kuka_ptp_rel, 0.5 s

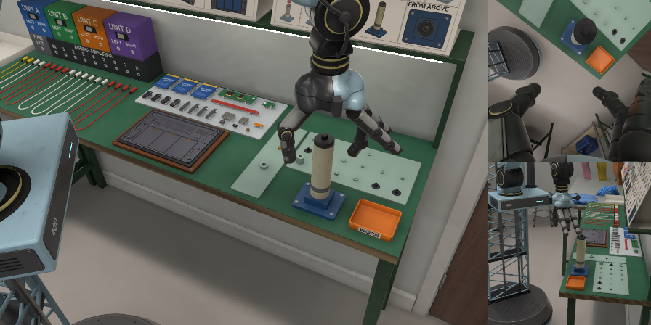R joints -8 25 -8 111 4 44 4, 666 16 252, 2 0 -100, 99 -11 2, 98, tips 0 -66 176, 30 124 158, 0 55 178, -30 124 158. Torso joints 605. Base. Camera 435 -570 773, 10 74 -66, 98 -18 -6

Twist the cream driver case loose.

PTP_REL {A1 -11.45, A2 2.29, A3 -10.23, A4 -2.40, A5 5.31, A6 1.61, A7 43.28}
GRIP(80.4)
SET_thumb({thumb_x 0.0, thumb_y 4.3, thumb_z 0.4})
SET_middle({middle_x 0.0, middle_y -5.4, middle_z 0.0})
